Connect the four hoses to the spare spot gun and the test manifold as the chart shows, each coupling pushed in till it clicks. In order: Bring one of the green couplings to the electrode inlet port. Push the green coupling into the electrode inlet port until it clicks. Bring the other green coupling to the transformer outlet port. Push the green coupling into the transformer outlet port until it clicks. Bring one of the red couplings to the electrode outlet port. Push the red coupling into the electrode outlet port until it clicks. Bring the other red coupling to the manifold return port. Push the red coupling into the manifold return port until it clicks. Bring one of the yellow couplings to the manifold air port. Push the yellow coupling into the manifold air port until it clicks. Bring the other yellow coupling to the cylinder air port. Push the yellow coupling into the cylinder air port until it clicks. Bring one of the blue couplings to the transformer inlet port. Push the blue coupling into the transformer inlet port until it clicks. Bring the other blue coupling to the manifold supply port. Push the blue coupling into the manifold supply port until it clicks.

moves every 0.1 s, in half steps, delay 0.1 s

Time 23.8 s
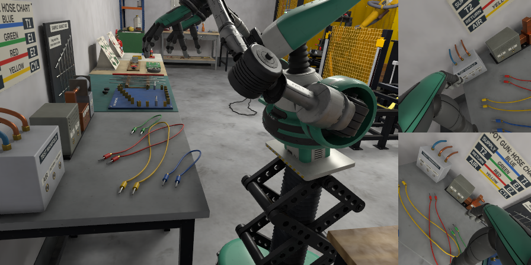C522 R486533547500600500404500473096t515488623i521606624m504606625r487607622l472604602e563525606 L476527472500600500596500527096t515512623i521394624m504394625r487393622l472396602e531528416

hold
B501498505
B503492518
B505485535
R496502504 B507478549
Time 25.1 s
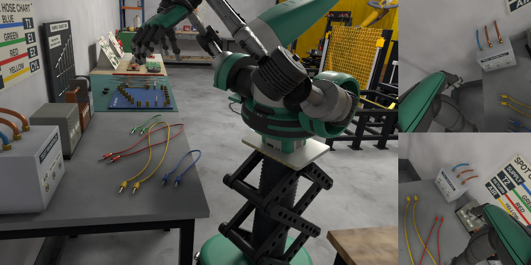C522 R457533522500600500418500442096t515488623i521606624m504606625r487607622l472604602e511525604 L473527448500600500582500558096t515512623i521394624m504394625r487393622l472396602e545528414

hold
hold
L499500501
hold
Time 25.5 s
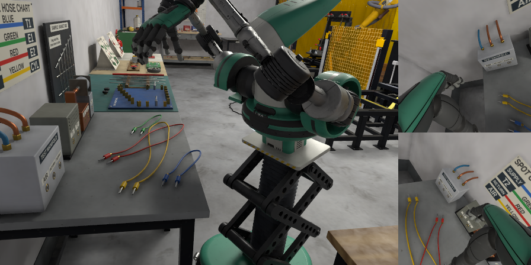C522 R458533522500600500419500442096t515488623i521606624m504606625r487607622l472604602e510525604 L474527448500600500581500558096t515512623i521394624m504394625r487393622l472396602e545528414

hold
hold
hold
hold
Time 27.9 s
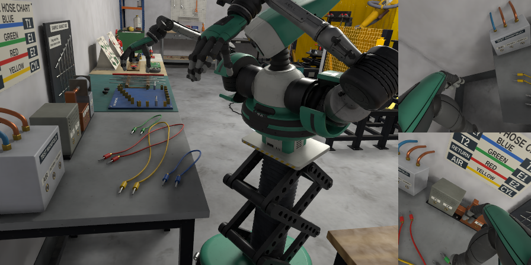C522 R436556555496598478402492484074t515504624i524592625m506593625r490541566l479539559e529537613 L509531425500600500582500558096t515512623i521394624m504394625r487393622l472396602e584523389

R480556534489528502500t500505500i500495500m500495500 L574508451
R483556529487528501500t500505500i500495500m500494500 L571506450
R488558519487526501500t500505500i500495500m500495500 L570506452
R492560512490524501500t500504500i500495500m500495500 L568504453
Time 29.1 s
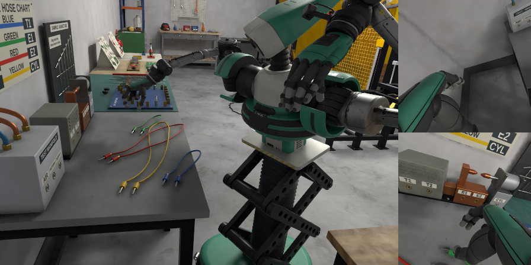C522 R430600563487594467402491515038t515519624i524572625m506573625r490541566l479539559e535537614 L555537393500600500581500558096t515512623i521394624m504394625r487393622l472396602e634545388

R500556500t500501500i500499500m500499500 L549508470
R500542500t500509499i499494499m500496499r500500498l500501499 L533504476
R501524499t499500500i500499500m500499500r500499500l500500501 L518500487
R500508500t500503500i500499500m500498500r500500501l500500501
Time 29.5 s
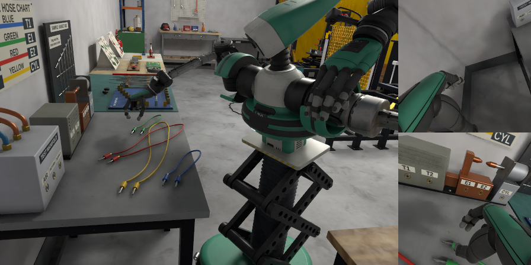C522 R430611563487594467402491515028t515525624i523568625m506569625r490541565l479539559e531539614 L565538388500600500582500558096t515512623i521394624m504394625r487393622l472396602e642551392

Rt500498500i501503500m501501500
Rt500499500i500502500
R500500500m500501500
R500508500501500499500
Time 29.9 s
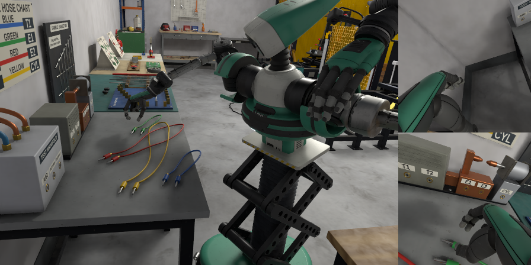C522 R430612563486594467402491515031t515524624i524570625m507570625r490540566l479539560e531540614 L565538387500600500582500558096t515512623i521394624m504394625r487393622l472396602e643551392

R501516501504500499500
R501526501504498499500
R500532500506498500500
R500534503507500499500
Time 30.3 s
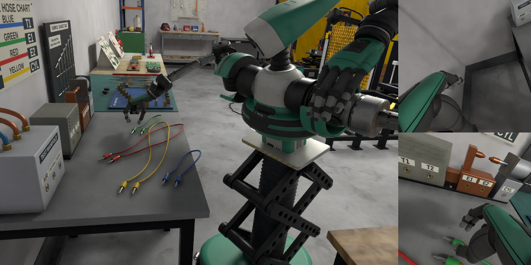C522 R430616563487594470401491514031t515524624i523570625m506570625r490540566l479539560e529541614 L565538387500600500581500558096t515512623i521394624m504394625r487393622l472396602e643551392

R500532503507500499500e490518501
R501526501
R501518501503498500500
R501508501
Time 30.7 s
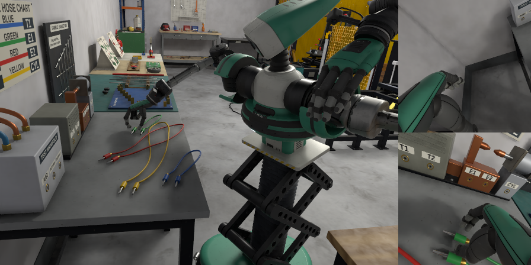C522 R431623563488596473401491514031t515524624i523570625m506570625r490540566l479539560e527544614 L565538387500600500581500558096t515512623i521394624m504394625r487393622l472396602e642551392

hold
R500500500
hold
hold
R500502500
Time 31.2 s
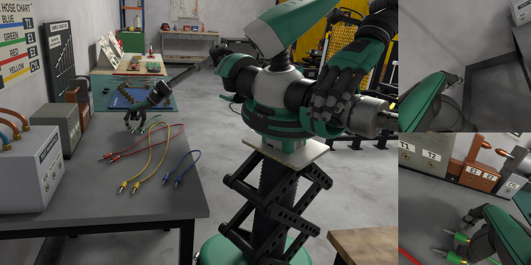C522 R431623564488596474401491513031t515524624i523570625m506570625r490540566l479539560e527545614 L565538387500600500581500558096t515512623i521394624m504394625r487393622l472396602e642551392

R500504500
R501504499
R501504499
R500504500
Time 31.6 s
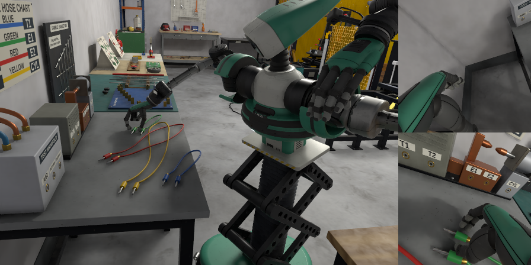C522 R431624563488596474401491513031t515524624i523570625m506570625r490540566l479539560e526545614 L565538387500600500581500558096t515512623i521394624m504394625r487393622l472396602e642551392

hold
R500504500
R500506500
R500500500
hold
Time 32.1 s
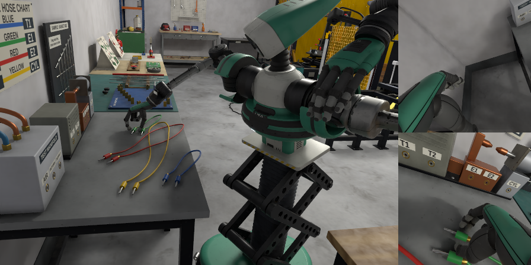C522 R431625563488596474401491513031t515524624i523570625m506570625r490540566l479539560e526545614 L565538387500600500581500558096t515512623i521394624m504394625r487393622l472396602e642551392

hold
hold
hold
hold
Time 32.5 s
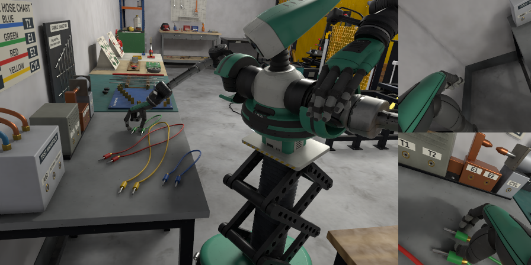C522 R431625563488596474401491513031t515524624i523570625m506570625r490540566l479539560e526545614 L565538387500600500581500558096t515512623i521394624m504394625r487393622l472396602e642551392

Rt500503500i500497500m500497500
Rt500504500i500496500m500496500
Rt500504500i500496500m500496500
Rt500504500i500496500m500496500
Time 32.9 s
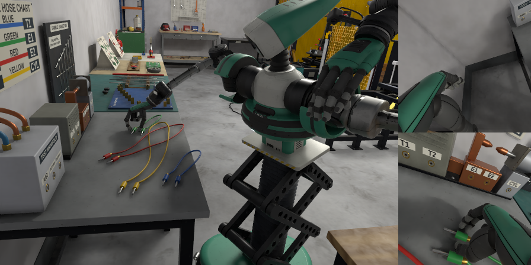C522 R431625563488596474401491513025t515526624i523567625m506567625r490540566l479539560e526545614 L565538387500600500581500558096t515512623i521394624m504394625r487393622l472396602e642551392

Ri500496500m500496500
Rt500503500i500496500m500496500
Rt499503500i500495500m500496500
Rt499504500i500495500m500496500
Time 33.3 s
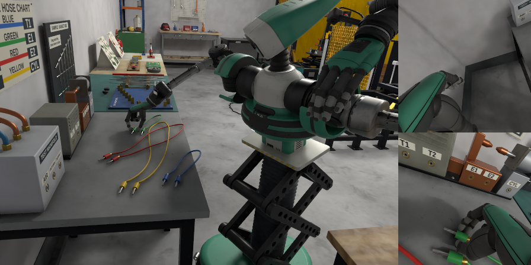C522 R431625563488596474401491513017t516530624i523562625m506562625r490540566l479539560e526545614 L565538387500600500581500558096t515512623i521394624m504394625r487393622l472396602e642551392

Rt500504500i500495500m500496500
Rt501500500i500499500m501500500
Rt501514496i499494498m500494497r500500498l500500498
Rt503526489i498488495m499488494r500500497l501500497
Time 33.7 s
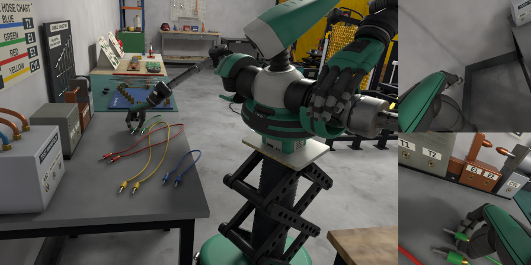C522 R431625563488596474401491513013t515531625i524559626m507560625r490541566l479539560e526545614 L565538387500600500581500558096t515512623i521394624m504394625r487393622l472396602e642551392

Rt504533484i497484493m499485492
Rt504531485m499485492r500500497l501501497
Rt503531486i497483493m498483492r500500497
R499500501r500500497l500500498
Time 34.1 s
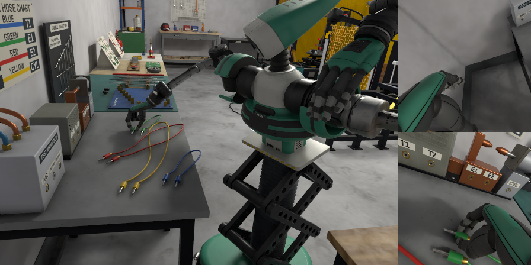C522 R431625563488596474401491513009t516535623i524558625m507559625r490540562l479540556e526545614 L565538387500600500581500558096t515512623i521394624m504394625r487393622l472396602e642551392

Rr500500497l500500498
hold
Rr500501497l500501498
hold
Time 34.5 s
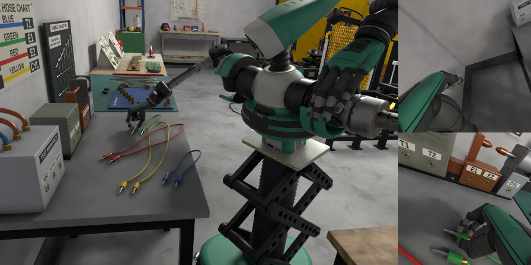C522 R431624563488596474401491513007t515535623i525557625m502556624r491540559l479540554e526545614 L565538387500600500581500558096t515512623i521394624m504394625r487393622l472396602e642551392

Rt504531485i495483492l500501498
Rr499501499
hold
hold
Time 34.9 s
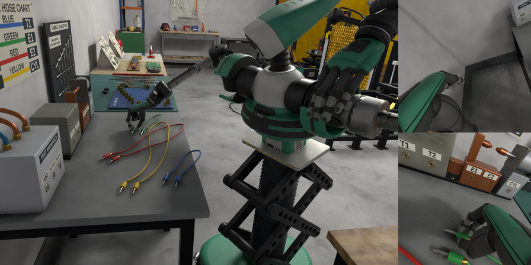C522 R431624563488596474401491513007t514536623i522558625m502556624r490542557l478541551e526545614 L565538387500600500581500558096t515512623i521394624m504394625r487393622l472396602e642551392

R500486500t504530486i498481492r500501499l500501499
R497470500
R496460498500502500500
R497460500499504499500
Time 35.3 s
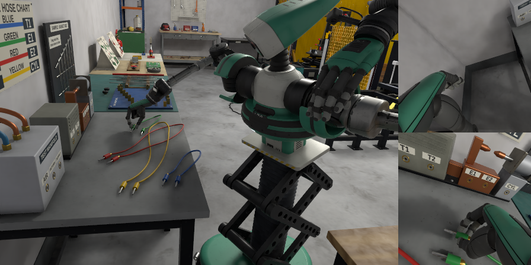C522 R430620563488596474401491513006t514536623i524558625m502556624r490543556l478542551e527544614 L565538387500600500581500558096t515512623i521394624m504394625r487393622l472396602e642551392

R496470498496512498500
R493486498494520500500
R489492499493524498500
R489494499493524498500
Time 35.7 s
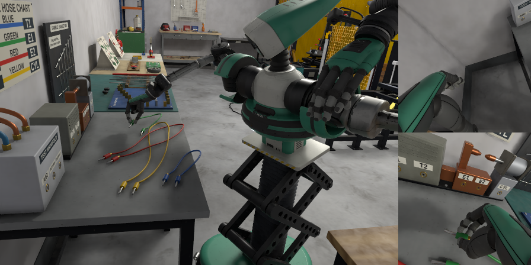C522 R429615563486595472403493524006t514536623i524557625m502556624r490543556l478542551e528543614 L565538387500600500581500558096t515512623i521394624m504394625r487393622l472396602e642551392

R487494501493526498500t503530486m503485491
R484494500493526498500
R483496502493526498500
R483496502493526498500t504524488i498491496m500487493
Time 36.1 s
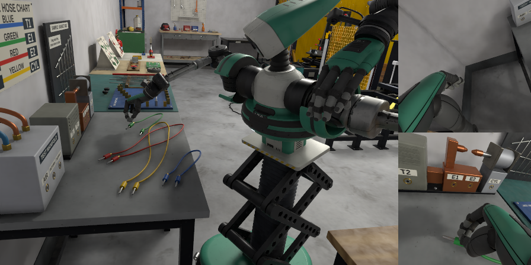C522 R426614563482594470409496540000t515543621i522549622m505554623r490543556l478542551e525546614 L565538387500600500581500558096t515512623i521394624m504394625r487393622l472396602e642551392

R482496500493524498500i498490496m500491496
R500500500500498500500t501492504i501505503m502506504r500498510l501497509
Rt501495504i501501502m502503504
R507500502t500498503i500498501m501500502
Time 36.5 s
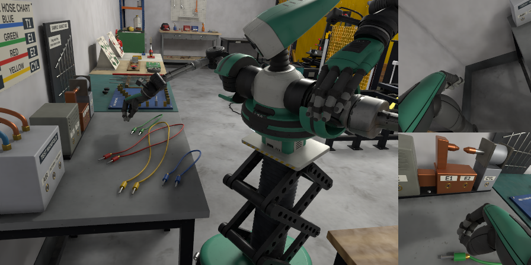C522 R423614563480593469414498551000t515545621i523552624m506551623r490542558l478541553e522547614 L565538387500600500581500558096t515512623i521394624m504394625r487393622l472396602e642551392

Rt500502501i500497500m500497501
Rt501512495i498493497m499494497r500500499l500500499
Rt502520491i497488495m499490495r500500498l500500498
Rt502518492i498494498m499489493r500500498
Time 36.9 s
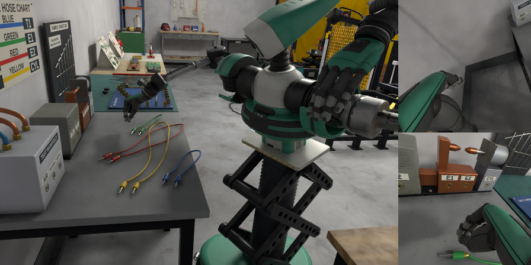C522 R424614563480593469413498549000t515543624i524551625m506551625r490541565l479539559e523547614 L565538387500600500581500558096t515512623i521394624m504394625r487393622l472396602e642551392

Rt501499501i500512503m499486485
Rt499471505i498535504m498487471
Rt497457502i496546500m500493458r500500502l500500501
Rt498460499i494535497m501503468l500500502
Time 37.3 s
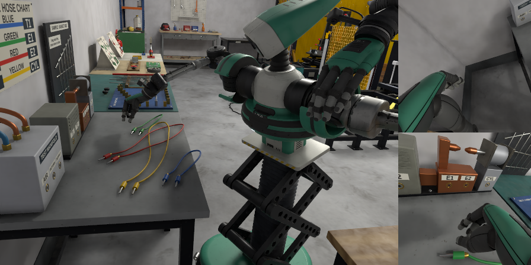C522 R424614563480593469413498549013t515528628i523575630m505537601r490541564l479539558e523547614 L565538387500600500581500558096t515512623i521394624m504394625r487393622l472396602e642551392

Rt501471496i495520495m501507482
Rt501482496i495513496r500500501
Ri497509497
hold
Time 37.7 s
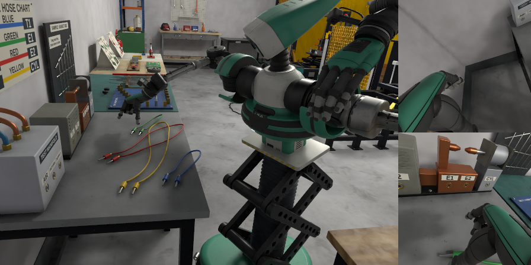C522 R424614563480593469413498549067t515491624i516602625m506543575r490540566l479539559e523547614 L565538387500600500581500558096t515512623i521394624m504394625r487393622l472396602e642551392

hold
R503502500501496499500t500504501i500499500
R506504498504490499500t500508502i500497501
R509506498506486498500t501510501i500493501
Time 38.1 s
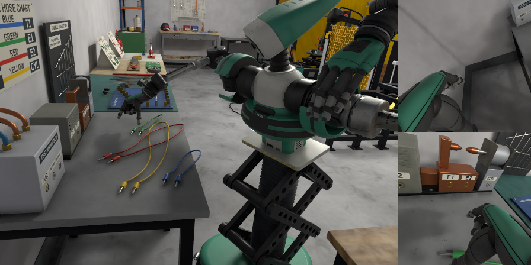C522 R425614563481593470412498547068t515490623i515604624m506544575r490540566l479539559e523546614 L565538387500600500581500558096t515512623i521394624m504394625r487393622l472396602e642551392

R510508499507482496500t501510501i500488501
R508510501507480496500t501509498i500486496
R510508499507480496500t500510492i500488491
R511506498507478496500t500513484i500488484
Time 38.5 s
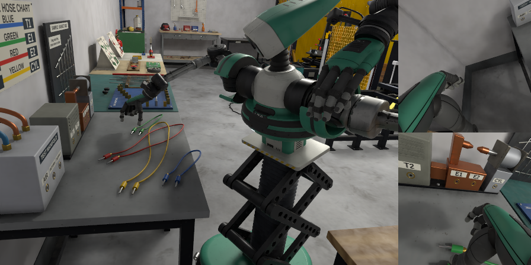C522 R427616563488595473406498534047t516504623i515588623m506544575r490540566l479539559e523545614 L565538387500600500581500558096t515512623i521394624m504394625r487393622l472396602e642551392

R511508498507478496500t500510485i501489487
R510508499507482496500t501509490i502490492
R508506501504484496500t501506496i502490498
R507504499503486497500t501508499i501495500
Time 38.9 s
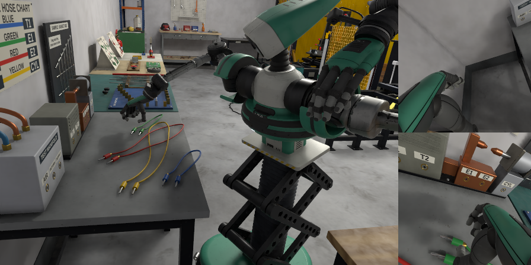C522 R429618563494597476402499521028t516517608i516575608m506544575r490540566l479539559e524542614 L565538387500600500581500558096t515512623i521394624m504394625r487393622l472396602e642551392

R504504499503490497500t500504500i500496500
hold
R501500499
Rt500503500
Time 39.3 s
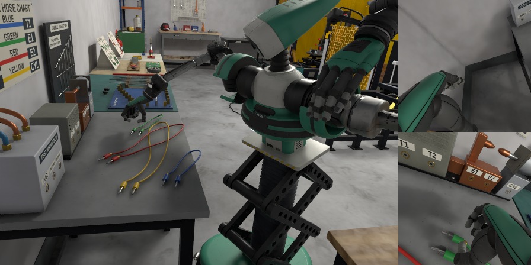C522 R430619563497597478401500514018t517523607i517568608m506544575r490540566l479539559e523541613 L565538387500600500581500558096t515512623i521394624m504394625r487393622l472396602e642551392

hold
hold
Rt501499503i499503506
Rt501488513i497515515
Rt502475517i497529516
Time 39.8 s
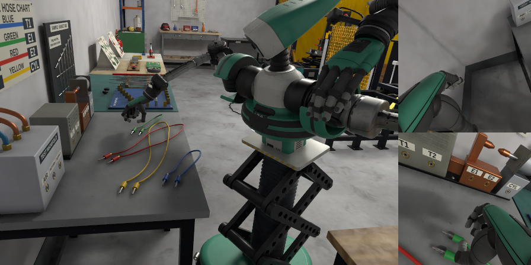C522 R430619563497597478401500514015t517526607i517568608m506544575r490540566l479539559e524541613 L565538387500600500581500558096t515512623i521394624m504394625r487393622l472396602e642551392

Rt499470512i499531507
Rt500475503i501519500
Rt497486499
Ri501502500
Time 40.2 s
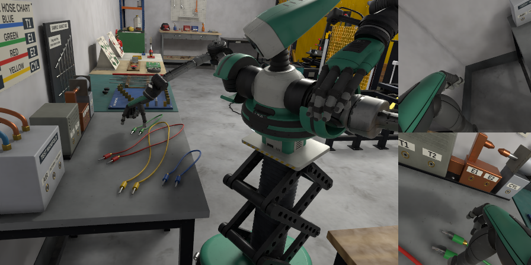C522 R430619563497597478401500514065t517494624i514604624m506544575r490540566l479539559e524541613 L565538387500600500581500558096t515512623i521394624m504394625r487393622l472396602e642551392

hold
Rt499503501i500498501
Rt500505502
R500500500500502503500t500511503i500493502m500500498r500500499l500500499
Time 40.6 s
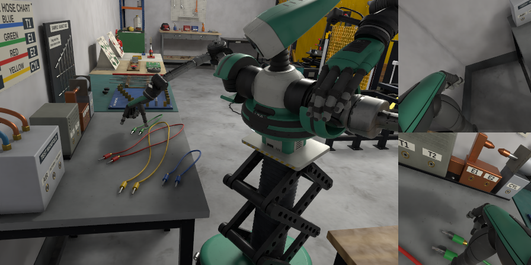C522 R430619563497597478401500514069t515490624i515604624m506544575r490540566l479539559e524541613 L565538387500600500581500558096t515512623i521394624m504394625r487393622l472396602e642551392

R503500500498504504500t500503501i500498501m500500499r500499500l501500500
R503502500497504505500t500506499i500494500
R501502499497504505500t500507499i500491500m500500501r500500501l500500501
R501502499497504503500t500508499i500490500
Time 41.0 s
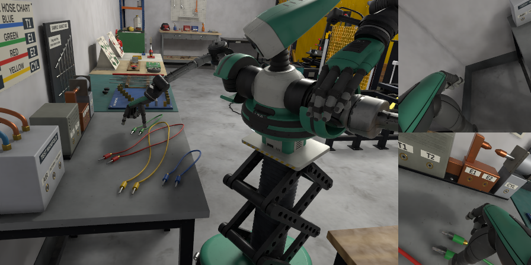C522 R431619563493597477401497516056t515499625i515596626m506544574r490540566l479539559e525542614 L565538387500600500581500558096t515512623i521394624m504394625r487393622l472396602e642551392

R500502500497502503500t500509500i500490500
R500500500498502504500t500511500i500490500
R501500501498502504500t500511500i500490500
R501500501499502501500t500510500i500490500
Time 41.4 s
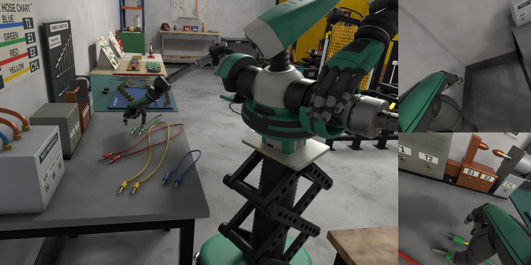C522 R431619562490596475402495518037t515511625i515583626m506544574r490540567l479539560e526542614 L565538387500600500581500558096t515512623i521394624m504394625r487393622l472396602e642551392

Rt500509500i500488500
Rt500509500i500492500
Rt500508500i500493500
Rt500506499i500490498m500500499r500500499l500500499
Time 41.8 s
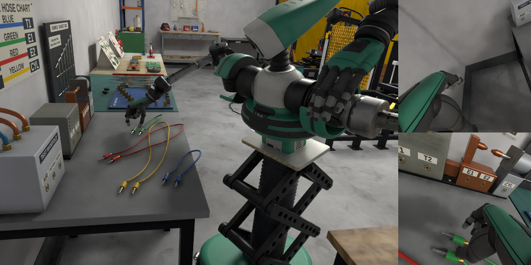C522 R431619563490596475402495519020t515522625i515571626m506544574r490540567l479539560e526543614 L565538387500600500581500558096t515512623i521394624m504394625r487393622l472396602e642551392

Rt501516495i502479494m500500497r500500497l500500497
Rt500501500i500501500m500500501r500500499l501500500
R503506500i499508502m500500501r500500501l500500501
R501512501499498501500
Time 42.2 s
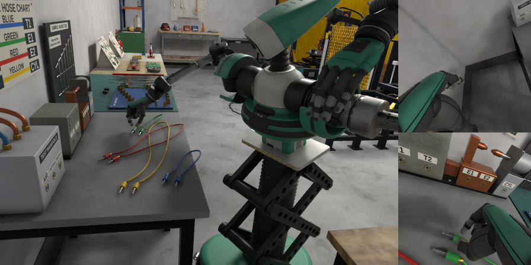C522 R431619563490596475402495519006t516531623i516561624m506543574r490540565l479539559e526543614 L565538387500600500581500558096t515512623i521394624m504394625r487393622l472396602e642551392

R500512500499496501500i499503501
R500512500
R500512500500498500500
R500510500500498500500
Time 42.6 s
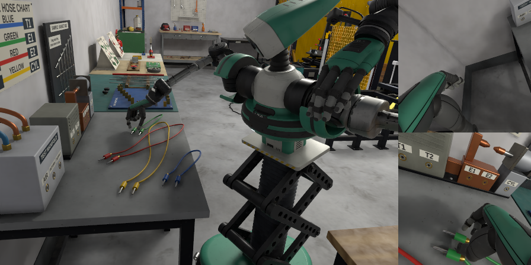C522 R431622563490596474402494517014t515527624i515567626m506544574r490540566l478539560e526543614 L565538387500600500581500558096t515512623i521394624m504394625r487393622l472396602e642551392

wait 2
R500500500
hold
R500502500
R500504500
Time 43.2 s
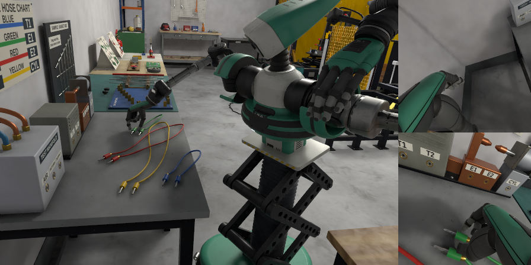C522 R431623562490596474402494516014t515527624i515567626m506544574r490540566l478539560e525544614 L565538387500600500581500558096t515512623i521394624m504394625r487393622l472396602e642551392

hold
R500502500
R500504500
hold
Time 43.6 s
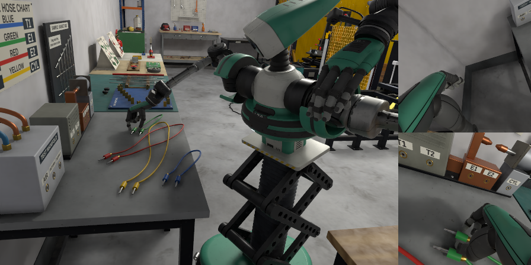C522 R431624562490596474402494516014t515527624i515567626m506544574r490540566l478539560e525544614 L565538387500600500581500558096t515512623i521394624m504394625r487393622l472396602e642551392

R500502500
R500502500
R500504500
hold
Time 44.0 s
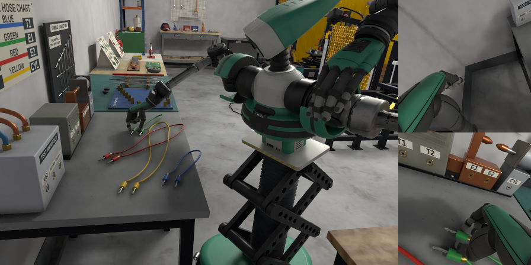C522 R431625562490596474402494516014t515527624i515567626m506544574r490540566l478539560e524544614 L565538387500600500581500558096t515512623i521394624m504394625r487393622l472396602e642551392

R500500500
Rt499500500
hold
hold
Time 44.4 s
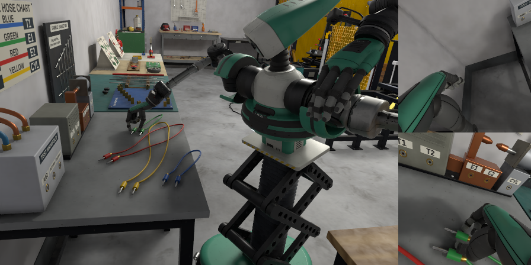C522 R431625562490596474401495516014t515527624i515567626m506544574r490540566l478539560e524544614 L565538387500600500581500558096t515512623i521394624m504394625r487393622l472396602e642551392

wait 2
R499502501t499499500
R499504501t500503500i501495500
Rt500505500i501493500
Ri501493500
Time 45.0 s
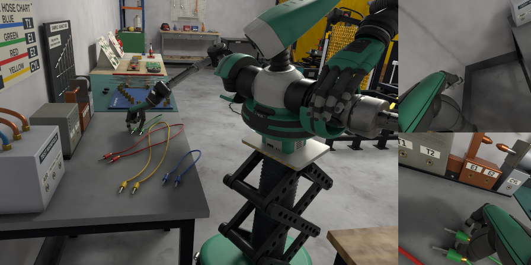C522 R431625562490596474402494516013t515527624i515566626m506543574r490540566l478539560e524544614 L565538387500600500581500558096t515512623i521394624m504394625r487393622l472396602e642551392

Rt499505500i500493500
Rt499505500i500493500
Rt499505500i500497499
Rt500505499i501494498
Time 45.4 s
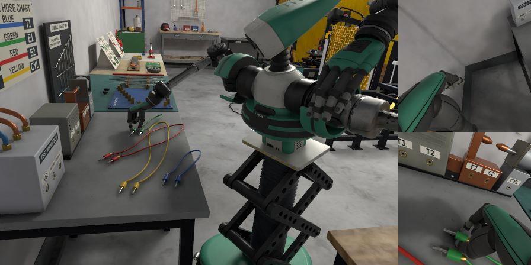C522 R431625562490596474401494516006t516530625i516559627m506543574r490540566l478539560e524544614 L565538387500600500581500558096t515512623i521394624m504394625r487393622l472396602e642551392

Rt500509497i502490496m500500497r500500497l501500498
Rt500511496i502488496
Ri502489496m500500497r500500497l501500497
Rt501512497i502489497m500500497r500500497
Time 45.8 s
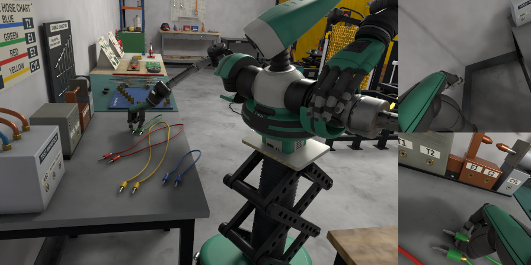C522 R431625562490596474401495516005t516531625i516557626m506544572r490540564l479539558e524544614 L565538387500600500581500558096t515512623i521394624m504394625r487393622l472396602e642551392

Rm500500497r500500497l500500497
Rt500512497m500500497r500500497
hold
Ri501488496m500500497r500501497l500501498
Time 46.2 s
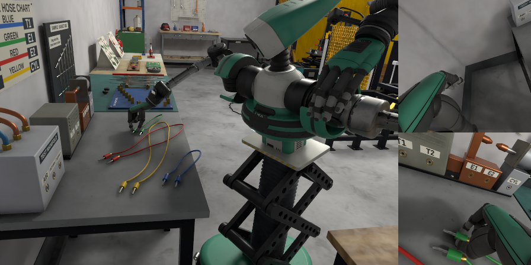C522 R431625563490596474402494516004t516531625i517557626m506544568r490540560l479539555e524544614 L565538387500600500581500558096t515512623i521394624m504394625r487393622l472396602e642551392

hold
Rm500500497r500501498l500501498
R500502500
R500494500m500501498r500501499l500501499
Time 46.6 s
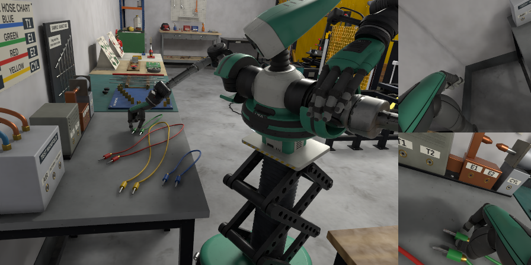C522 R431625562490596474402494516004t516531625i516557626m506544565r490541558l479540552e524544614 L565538387500600500581500558096t515512623i521394624m504394625r487393622l472396602e642551392

R500486500
R500482500t501509498i501492497r499501499l500501499
R500482500t501506498i501494498m500500501r499501500l500500501
R500480500t501507498m500499502r500500502
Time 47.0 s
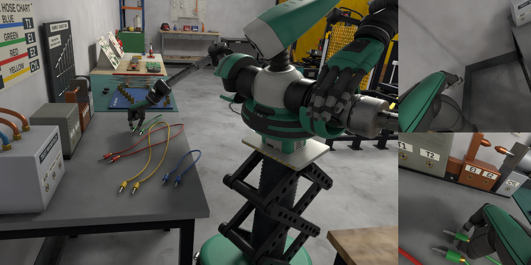C522 R431622563490596474402494516005t515531625i516557626m506545563r490542557l478542551e525543614 L565538387500600500581500558096t515512623i521394624m504394625r487393622l472396602e642551392

R501480499i501494498m500499503l501499502
R500480500r500500502l501499502
R500482500
R500488500
